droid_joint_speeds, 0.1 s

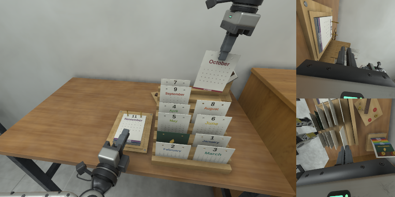R joints 132 63 -113 80 -70 104 -45, 441 -406 324, 4 10 -99, 88 -47 -1, 1. L joints 64 23 -115 113 133 68 -160, 427 -64 102, 81 -58 1, -3 -3 100, 7. Torso joints 488. Base. Head -21 37. Camera 121 -31 476, 75 -28 -60, -35 -94 0

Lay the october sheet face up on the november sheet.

[0.08, 0.00, 0.18, -0.14, 0.65, 0.24, 0.41, 1.00, 0.09, 0.01, -0.21, 0.04, -1.14, -0.01, 0.29, 0.80, 0.000, 0.000, 0.000, 0.00, 0.00, 0.00]
